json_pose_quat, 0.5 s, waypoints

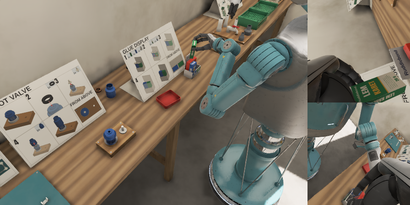R 481 -102 1112, 9 -13 -99, -41 90 -16, 4, tips 15 33 125, 16 60 126, 6 44 75. L 503 132 1001, 72 51 -47, -66 71 -24, 35, tips 15 -21 124, 21 -70 125, 4 -71 124. Base. Camera -232 922 1628, 58 -41 -71, -58 -82 0
{"right": {"position": [0.481, -0.102, 1.112], "rotation": [0.030, -0.214, 0.973, -0.075], "gripper": 0.004, "thumb": [0.015, 0.033, 0.125], "index": [0.016, 0.060, 0.126], "middle": [0.006, 0.044, 0.075]}, "left": {"position": [0.503, 0.132, 1.001], "rotation": [0.507, -0.370, 0.774, 0.084], "gripper": 0.035, "thumb": [0.015, -0.021, 0.124], "index": [0.021, -0.070, 0.125], "middle": [0.004, -0.071, 0.124]}, "base": [0.000, 0.000, 0.000]}

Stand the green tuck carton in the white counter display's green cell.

{"right": {"thumb": [0.015, 0.034, 0.124], "index": [0.015, 0.060, 0.125]}, "left": {"position": [0.486, 0.041, 0.945], "rotation": [0.479, -0.144, 0.863, 0.067], "gripper": 0.020, "thumb": [0.017, -0.035, 0.122], "index": [0.021, -0.061, 0.123], "middle": [0.004, -0.067, 0.123]}}
